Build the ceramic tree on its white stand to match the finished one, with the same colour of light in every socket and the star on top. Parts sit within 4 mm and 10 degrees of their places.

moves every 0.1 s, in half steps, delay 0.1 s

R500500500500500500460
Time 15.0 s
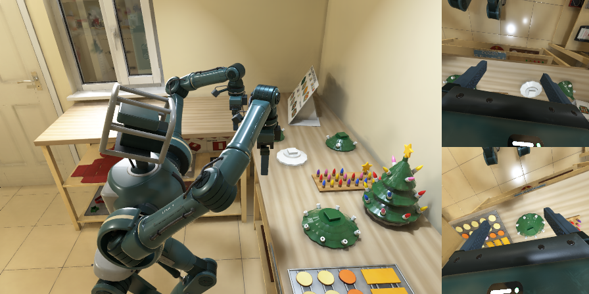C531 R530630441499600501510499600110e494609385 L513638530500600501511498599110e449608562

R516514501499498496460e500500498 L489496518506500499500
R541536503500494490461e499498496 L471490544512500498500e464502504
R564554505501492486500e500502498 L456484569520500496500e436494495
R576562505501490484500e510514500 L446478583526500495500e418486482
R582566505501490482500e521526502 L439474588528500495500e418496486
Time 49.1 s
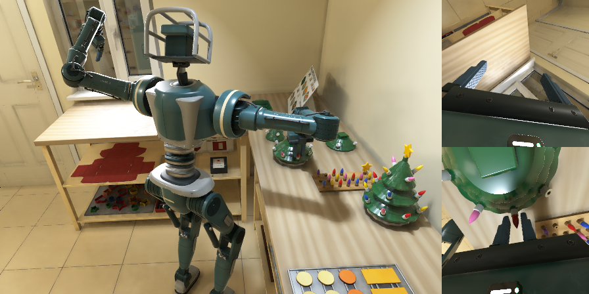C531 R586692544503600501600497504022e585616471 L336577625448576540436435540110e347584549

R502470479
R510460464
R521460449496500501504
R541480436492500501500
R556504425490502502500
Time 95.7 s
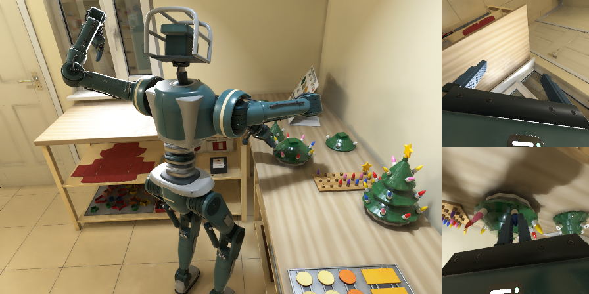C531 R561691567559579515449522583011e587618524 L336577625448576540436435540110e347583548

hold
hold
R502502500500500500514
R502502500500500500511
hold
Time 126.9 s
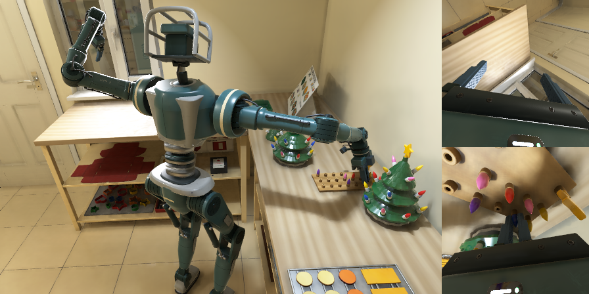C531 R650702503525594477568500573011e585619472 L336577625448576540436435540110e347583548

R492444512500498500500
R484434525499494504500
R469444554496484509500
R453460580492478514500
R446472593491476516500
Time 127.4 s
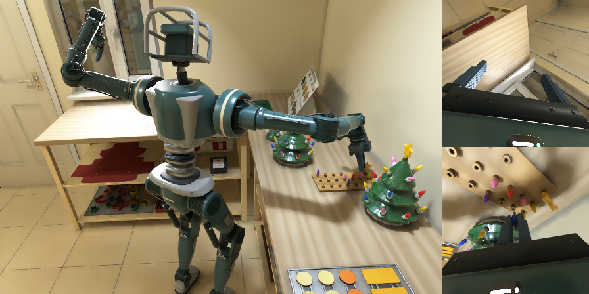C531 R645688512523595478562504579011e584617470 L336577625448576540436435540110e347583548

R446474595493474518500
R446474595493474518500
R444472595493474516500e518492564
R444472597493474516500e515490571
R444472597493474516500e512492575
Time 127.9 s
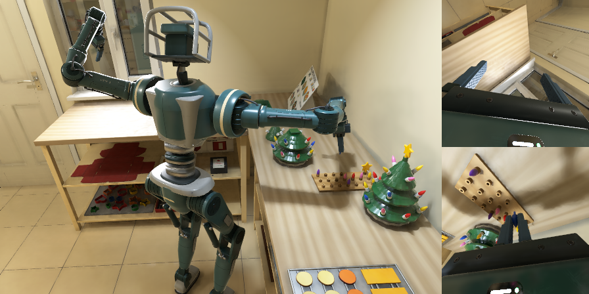C531 R630681538514596475539518590011e589616484 L336577625448576540436435540110e347583548

R444474595493474518500e509494582
R446474595493476518500e503494585
R448474593493476516500e496494590
R445474591493474516500e492492591
R448474593493474516500
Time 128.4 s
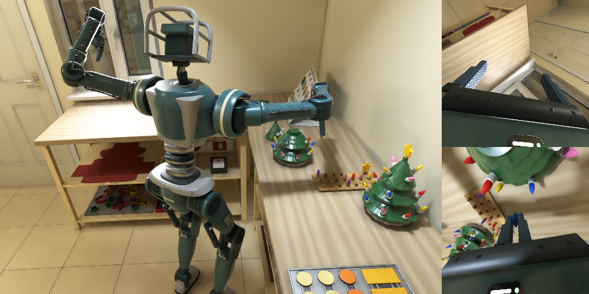C531 R617674561507595471516528595011e590614506 L336577625448576540436435540110e347583548

R452476592493474516500
R452478586495476515500
R456484571494480513500
R467500541495488507500
R478516512498496502500
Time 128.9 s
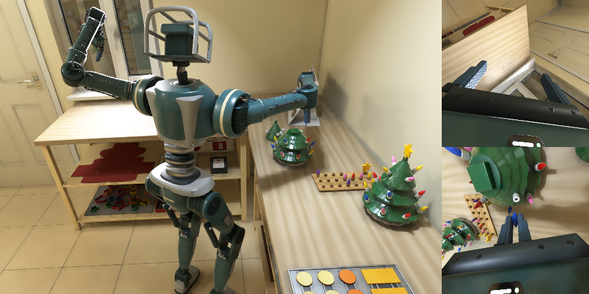C531 R603668585500594465489535593011e584613531 L336577625448576540436435540110e347583548

hold
R498506498
R500500500
hold
R500500498
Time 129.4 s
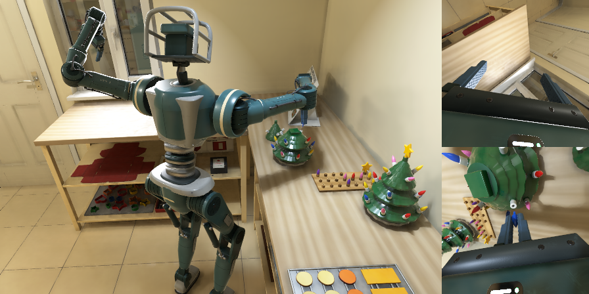C531 R601670585500594465489535593011e584614532 L336577625448576540436435540110e347583548

R497508494502500500500
R492516491504502501500
R492520491
R493520493
R493516493
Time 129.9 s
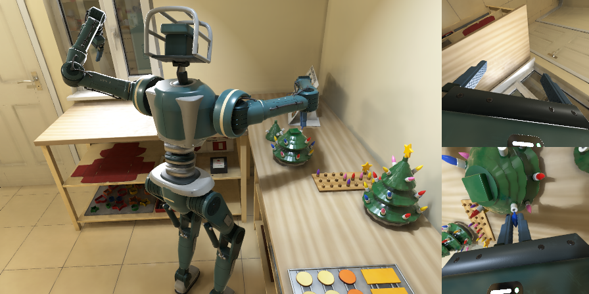C531 R599673583499594467489533594011e585615529 L336577625448576540436435540110e347583548

R495514495
R495512495
R497512496
hold
hold
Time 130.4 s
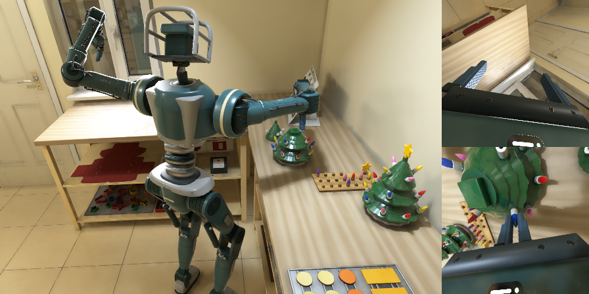C531 R598677582499594467489533594011e585617528 L336577625448576540436435540110e347583548

R500500500
hold
R500500500500500500511
hold
hold
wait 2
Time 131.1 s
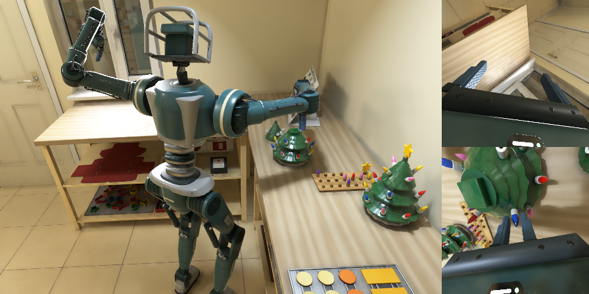C531 R598677582499594466489533594022e585617528 L336577625448576540436435540110e347583548

hold
R505486505
R514470510
R527460503504498497500
R540462485507494495504
R548486451511492492500
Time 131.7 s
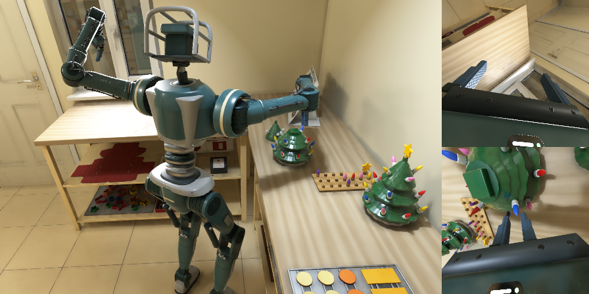C531 R602671583501595468488532594022e585614528 L336577625448576540436435540110e347583548

R551516420515490491500
R550532404514488489500
R548532404514488489500
R548530406514488489500
R550530406516488489500
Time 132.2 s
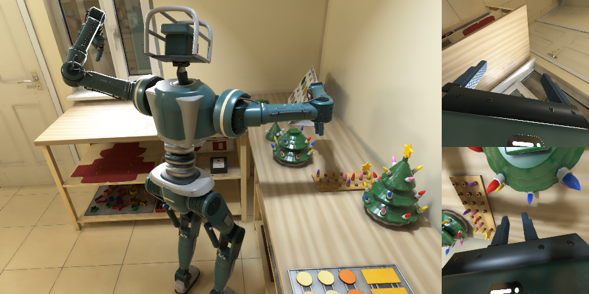C531 R616675561512597481481521596026e591615502 L336577625448576540436435540110e347583548

R552532405517490491500
R552530405515490491500
R550530408514488489500
R549528410516488489500
R551530410516488489500
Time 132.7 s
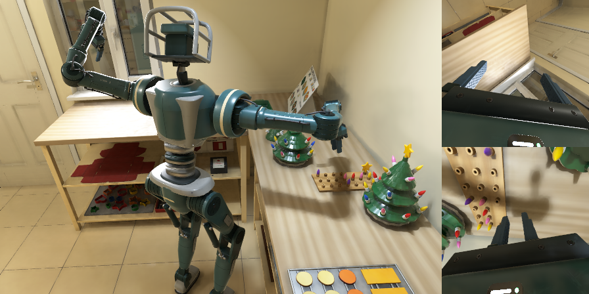C531 R630684536523597498472509596026e586616473 L336577625448576540436435540110e347583548

R551532412514490489500
R544532419512490490500
R535530433513492492500
R523528457
R511528482504498497500
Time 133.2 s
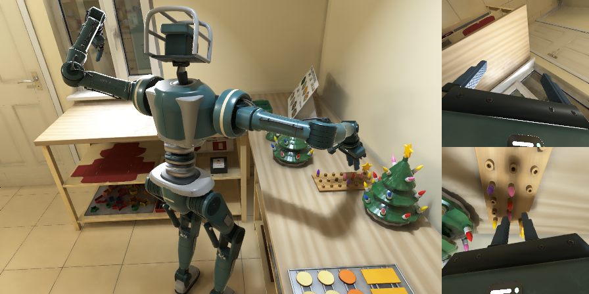C531 R641691516530595512464500593026e577615456 L336577625448576540436435540110e347583548

R504518497
hold
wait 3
R498500502
hold
hold
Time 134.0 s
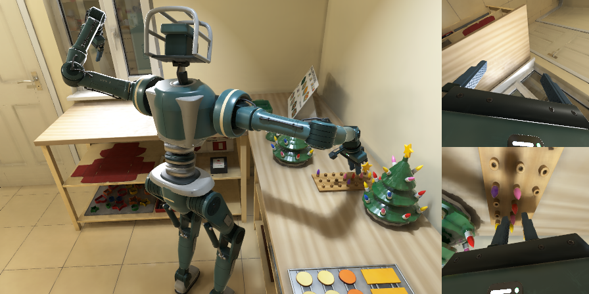C531 R642695514531594513463499593026e577615456 L336577625448576540436435540110e347583548

hold
R500514500
R498528500
R498532500498500502500
R500526500
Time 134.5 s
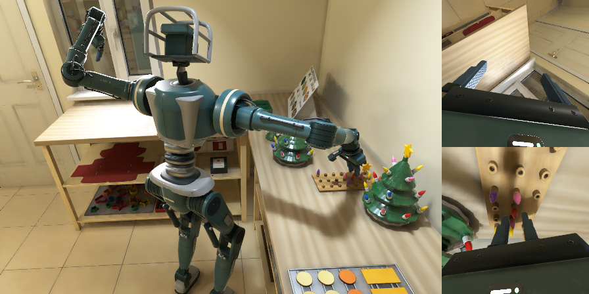C531 R642699514531594513463499593026e578615457 L336577625448576540436435540110e347583548

R498520500500500500500
R498512498
R498506498
R500502500
hold
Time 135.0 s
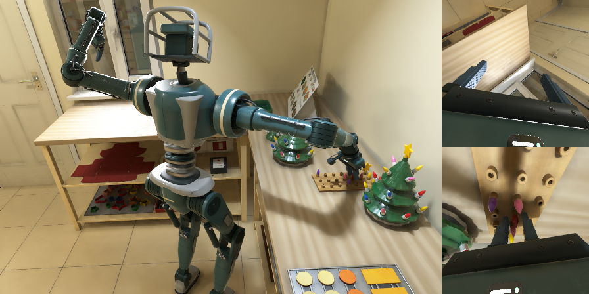C531 R641703514531594513463499593026e579616459 L336577625448576540436435540110e347583548

R500500500500500500483
hold
hold
hold
hold
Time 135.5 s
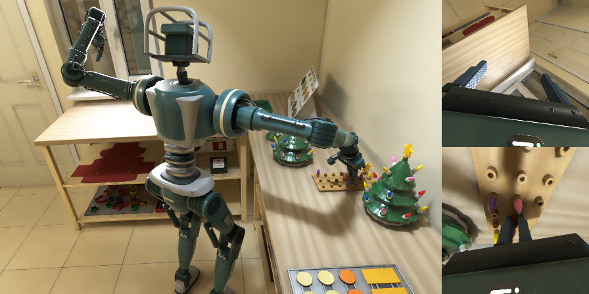C531 R641703514531594513463499593012e579616459 L336577625448576540436435540110e347583548

hold
R500482500500500500497
R500464500
R493446507498498500500
R485434517498494498500
R466432535493486497500e491500485
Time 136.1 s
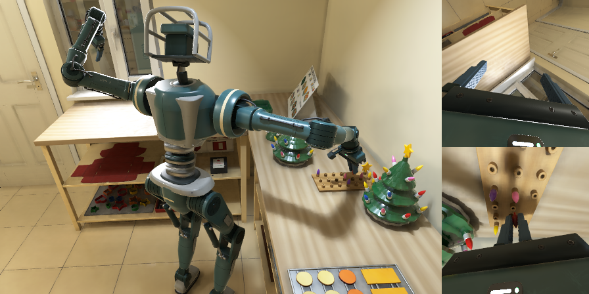C531 R640694515531594513462500593011e577615456 L336577625448576540436435540110e347583548

R448436550489478496500e499502494
R438438560487476496500e503502506
R434440563485476497500
R436444564485474495500
R438446564487474494500
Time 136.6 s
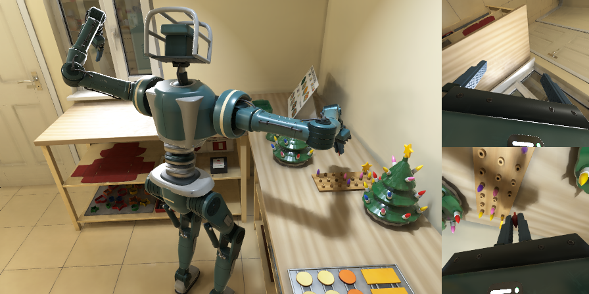C531 R625677529532594509445511583011e577614456 L336577625448576540436435540110e347583548

R436446562487474496500
R434448563485474497500
R430454563485474497500e528494556
R429458566485474497500e530488566 Le500496498
R425466570487474496500e530490578
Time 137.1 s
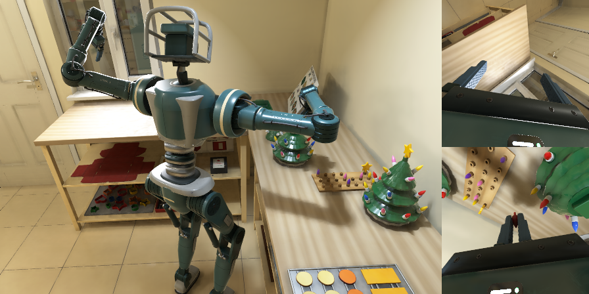C531 R607663546535594505427524564011e583615467 L336577625448576540436435540110e347583548

R422474573487474494500e528492588
R420486573485474495500e524486601
R420494573485474497500e519486604
R422500573487474496500
R421504571487474496500
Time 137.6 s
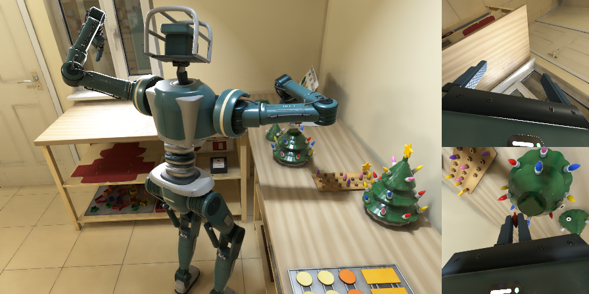C531 R588658564539592502417534544011e590611491 L336577625448576540436435540110e347583548

R425514570487474496500
R431526567487474496500
R445540557487478496500
R461548542489482498500
R482542522496488499500
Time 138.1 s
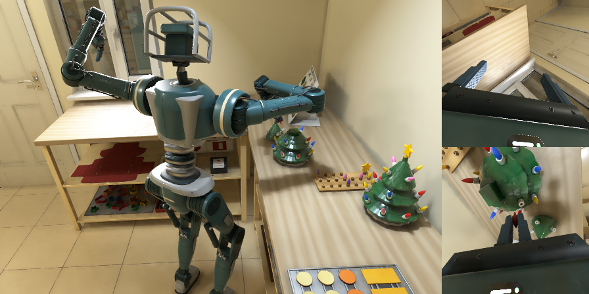C531 R568664583543591499411542517011e588612520 L336577625448576540436435540110e347583548

R499528504
R504512497
R502504498500500500500
hold
hold
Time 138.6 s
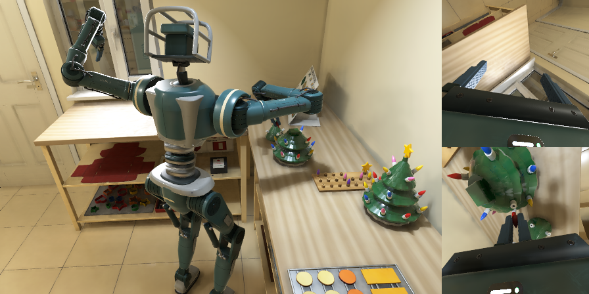C531 R568670584543590500410543513011e587614523 L336577625448576540436435540110e347583548

R505510495
R509520492
R511522492
R509518494
R507516495
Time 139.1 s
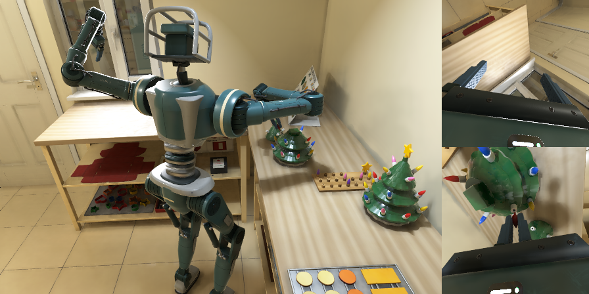C531 R569673583543590500410543513011e587616521 L336577625448576540436435540110e347583548

R505516493
R505516493
R505512495
R504506497
hold
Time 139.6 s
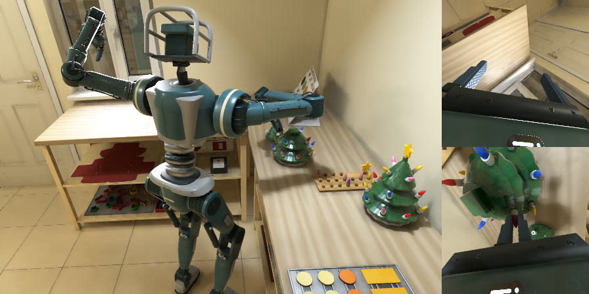C531 R571677581543590500410543513011e588617520 L336577625448576540436435540110e347583548

hold
hold
R502502498500500500511
hold
hold
hold
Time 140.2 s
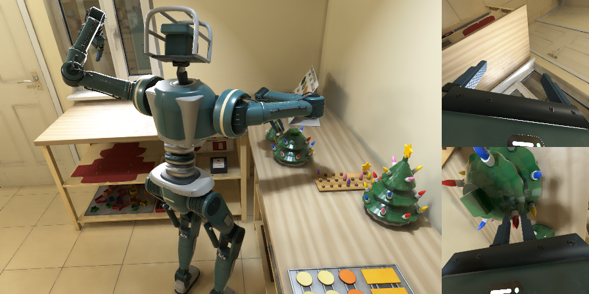C531 R571677581543590500411543513022e588618519 L336577625448576540436435540110e347583548

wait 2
R493486507
R488470514
R485458527501504504500
R483458540503508508510
R490474557508516511500
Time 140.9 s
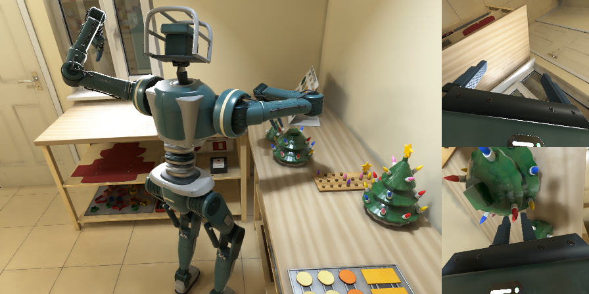C531 R569671584542591500410542514022e587615522 L336577625448576540436435540110e347583548

R500496567513522516500
R507512572516524520500
R509516574516524520500
R511516571516524520500
R511514571516524520500
